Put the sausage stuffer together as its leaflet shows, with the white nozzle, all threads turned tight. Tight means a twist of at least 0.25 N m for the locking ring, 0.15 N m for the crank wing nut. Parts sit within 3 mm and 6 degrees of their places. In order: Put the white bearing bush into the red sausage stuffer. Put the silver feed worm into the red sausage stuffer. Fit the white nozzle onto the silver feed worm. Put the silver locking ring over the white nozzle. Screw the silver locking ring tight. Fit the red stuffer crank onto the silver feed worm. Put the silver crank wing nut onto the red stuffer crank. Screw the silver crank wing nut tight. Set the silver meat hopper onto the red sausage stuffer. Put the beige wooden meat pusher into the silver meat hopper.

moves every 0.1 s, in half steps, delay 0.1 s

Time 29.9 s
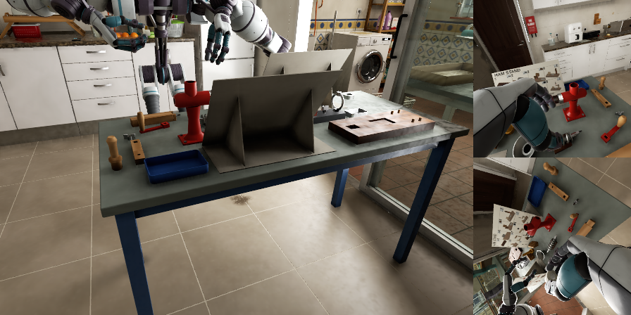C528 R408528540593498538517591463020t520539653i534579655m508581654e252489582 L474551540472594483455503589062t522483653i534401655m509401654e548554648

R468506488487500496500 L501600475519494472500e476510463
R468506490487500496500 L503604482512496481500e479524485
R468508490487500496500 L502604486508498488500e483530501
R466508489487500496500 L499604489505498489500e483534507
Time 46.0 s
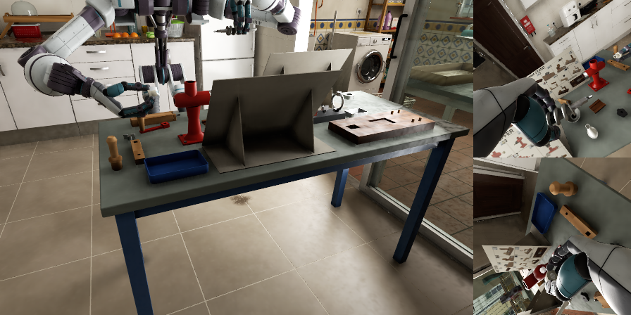C528 R425572485590481538533588467020t520539652i534580655m509581655e291562564 L500526577500600500462500593032t521468653i533416654m509416654e565523672

R552522487503502499500
R544506507
R526496510
hold
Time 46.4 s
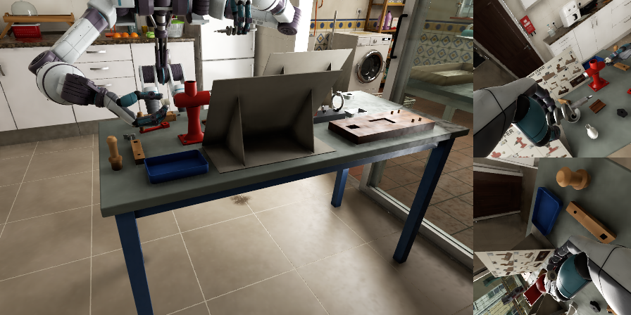C528 R436576482590479538534589468020t520539652i534580655m509581655e303566560 L500526577500600500462500593032t521468653i533416654m509416654e565523672

hold
hold
R506502508
R512502514
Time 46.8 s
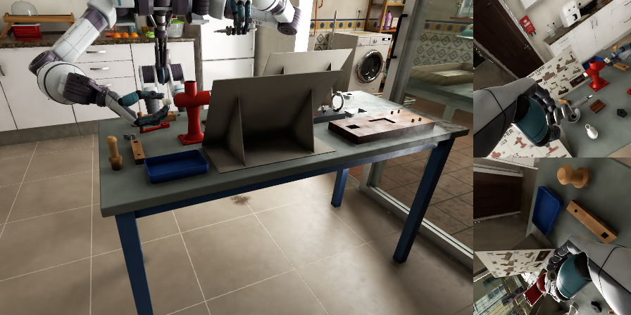C528 R436576482591480537533589468020t520539652i534580655m509581655e303566560 L500526577500600500462500593032t521468653i533416654m509416654e565523672

R513502512e499496497
R510500507e499494496
R507498504e501498498
R507502504
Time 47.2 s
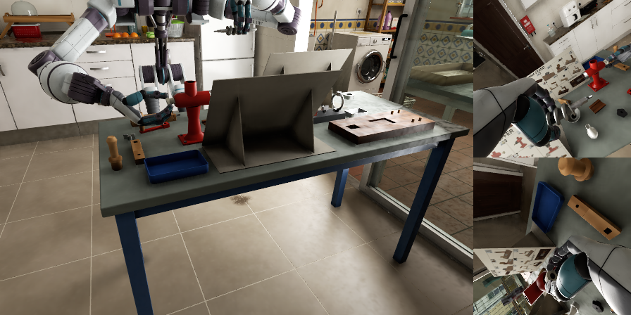C528 R439576485591480537533589468020t520539652i534580655m509581655e303566560 L500526577500600500462500593032t521468653i533416654m509416654e565523672

R506502502
R508504502
R506504502
R504504501501500503500
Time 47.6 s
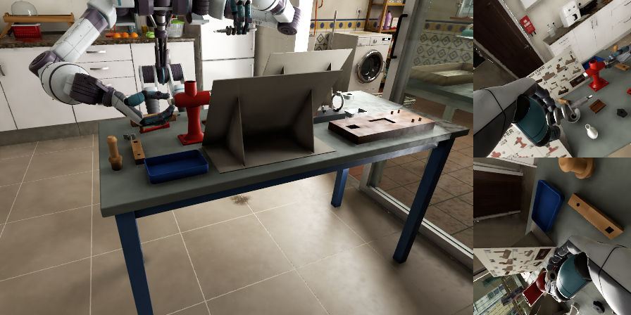C528 R440576485591479537533589468021t520539652i534579655m509581655e303566560 L500526577500600500462500593032t521468653i533416654m509416654e565523672

R503504503499500504500
R503504505498500508500
R503502503496500511500
R504500501494500513500
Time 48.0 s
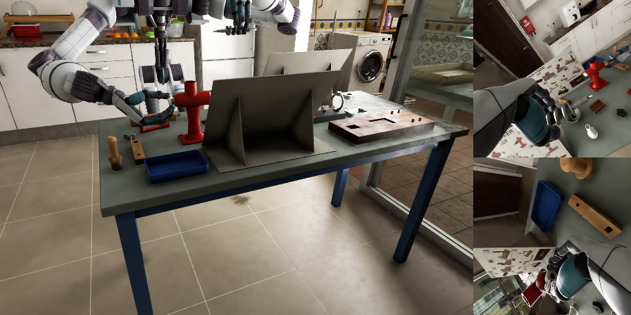C528 R440576485591483537530589467021t521539653i534579655m509581654e303565559 L500526577500600500462500593032t521468653i533416654m509416654e565523672

R503498503493500515500
R503496505495500515500t505532488
R505496506496500513500
R505496504495500509500
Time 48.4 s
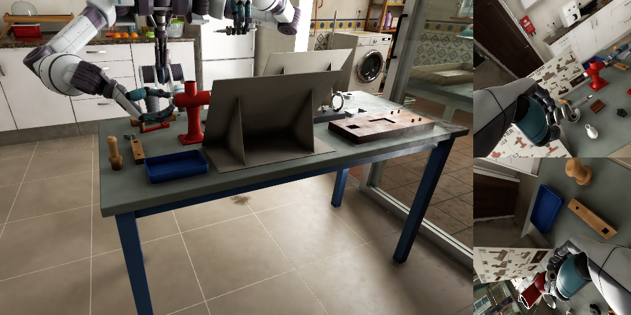C528 R440576486593493537521590463021t522539653i534579655m509581654e301561557 L500526577500600500462500593032t521468653i533416654m509416654e565523672

R504498501498500506500
hold
hold
R503500503
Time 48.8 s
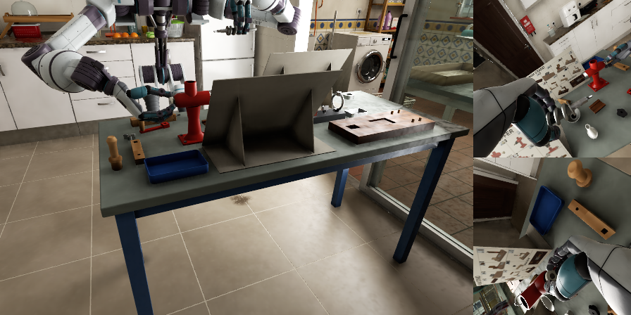C528 R441575486593497537518591462021t522539653i534579655m509580654e301559556 L500526577500600500462500593032t521468653i533416654m509416654e565523672

R505500504
hold
hold
Rt501525491i498487495m500489496
Rt500509498i499495499m500496499
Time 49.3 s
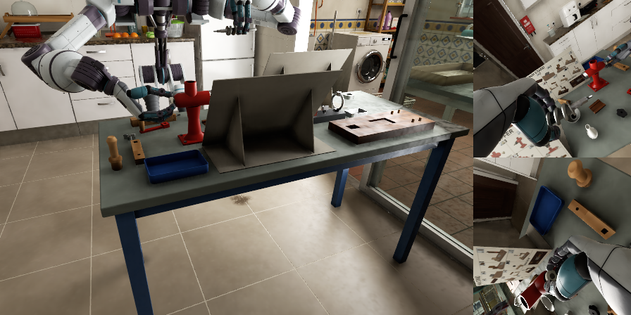C528 R441575486593497537518591462021t522539653i534579655m509580654e301559556 L500526577500600500462500593032t521468653i533416654m509416654e565523672

Rt500499500i500501500m500501500
hold
Rt500500499i500501500
Ri500501500m500502501
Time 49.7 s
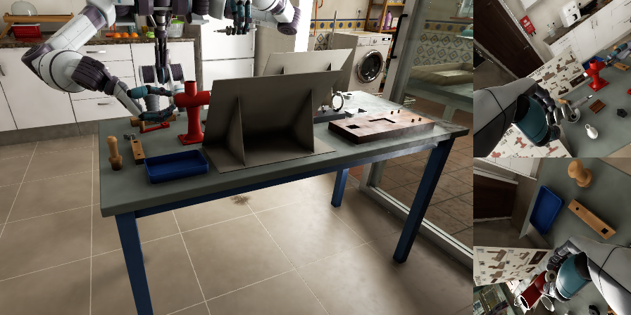C528 R441575486593497537518591462025t522536653i534581655m509580653e301559555 L500526577500600500462500593032t521468653i533416654m509416654e565523672

Rt500499500i500503500m500504501
Rt500494500i499508500m500510501
Rt499489500i499509499m500515501
R504500501m500516501
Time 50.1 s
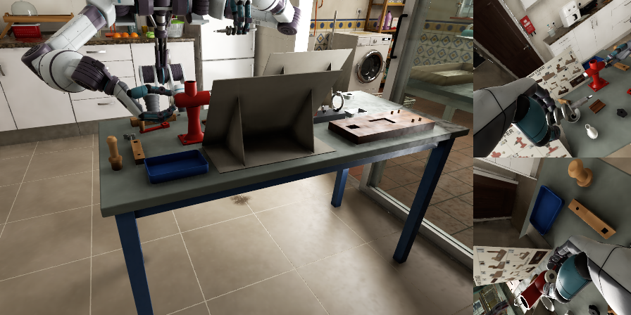C528 R441575486593497537518591462032t522532653i534586655m509584653e301559555 L500526577500600500462500593032t521468653i533416654m509416654e565523672

Rt499495500i500502500m500509501 L500498500
Rm500498500
Rm500494500
R490500497t500501500
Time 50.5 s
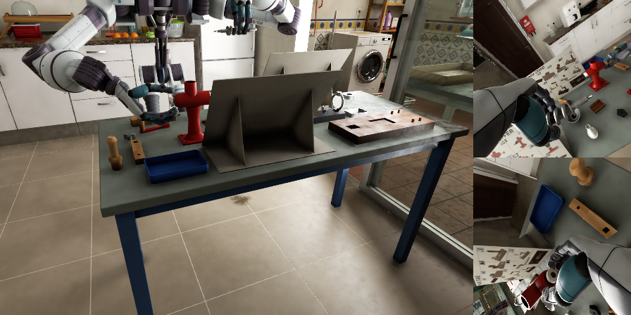C528 R442575486593497538518591462047t521525653i534590655m509594654e302559555 L500526577500600500462500592032t521468653i533416654m509416654e565523672

R485498495
R478498491
R476500490
R483500493
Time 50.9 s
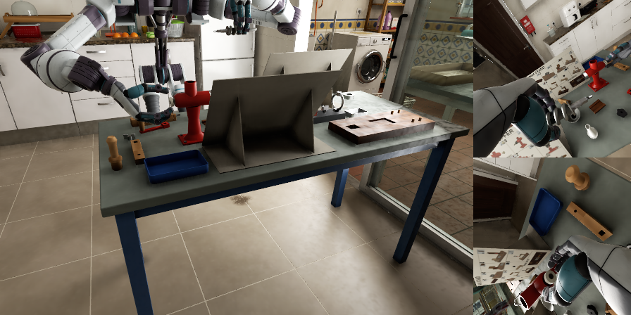C528 R438575485593497537518591462044t521526653i534590655m509591654e300558556 L500526577500600500462500593032t521468653i533416654m509416654e565523672

hold
hold
hold
hold
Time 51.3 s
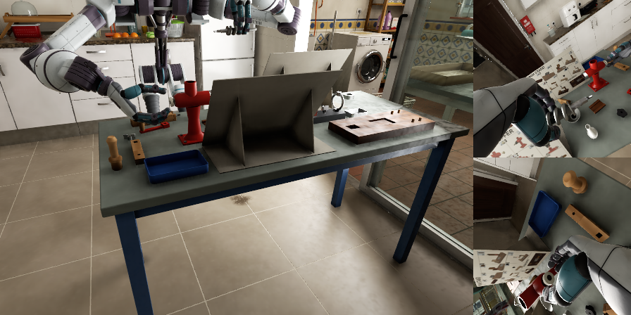C528 R437575484593497537518591462044t521526653i534590655m509591654e300558556 L500526577500600500462500593032t521468653i533416654m509416654e565523672

R496500499497496503500i500498500m500499501
R495498496496492505500t500503501i500494500m500496501
Rm500495500
Rt500504500i500494500m500494500
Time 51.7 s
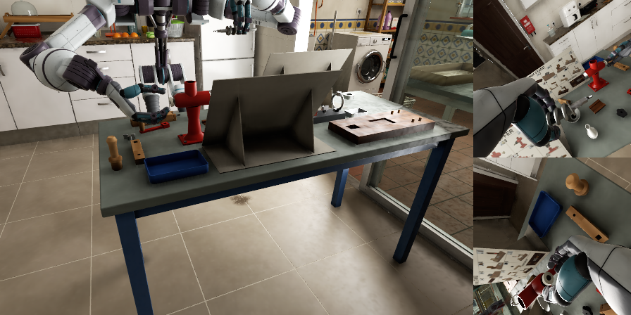C528 R436575484591500541518590461040t521527653i534586655m509588655e300557555 L500526577500600500462500593032t521468653i533416654m509416654e565523672

Rt500506500i500494500m500494500
Ri500494500m500495500
R501502503t500505500i500494500m500494500
R507502504t500505500i500494500m500494500
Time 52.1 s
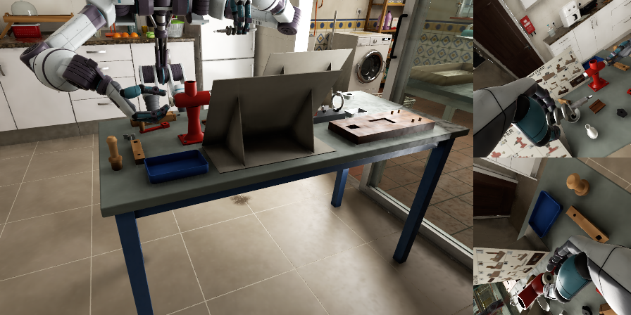C528 R436575484591500541518590461027t522533654i534579655m509582655e301557555 L500526577500600500462500593032t521468653i533416654m509416654e565523672

R511502505t500505500i500494500m500495500
R511500505t500505500i500494500m500494500
R511498505t500505500i500494500m500494500
R513498506t500505500i500493500m500494500
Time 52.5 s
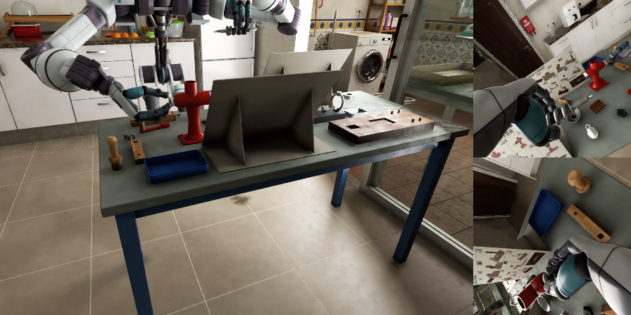C528 R438576485591500540517591461015t522538654i534573655m509575655e301558555 L500527577500600500462500593032t521468653i533416654m509416654e565523672

R515496507t500505500i500493500m500494500
R516496509t499506500i500494499m500494500
R516494509t500506500m500494500
R516494509t500506500m500499500 Lt504470491i499516496m498516494
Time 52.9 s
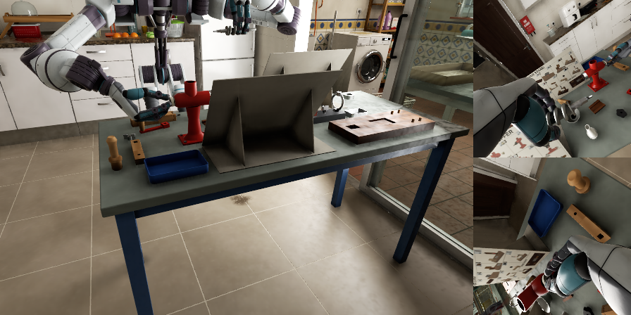C528 R439576485592500540517591461002t521544654i534566655m509567655e301558555 L499526577500600500462500593032t521468653i533416654m509416654e565523672

Rt500506500
Rt501512496i499495498m500494497
Rt502517493i498491497m499491496
R508502502t501510495i499497498m500496497
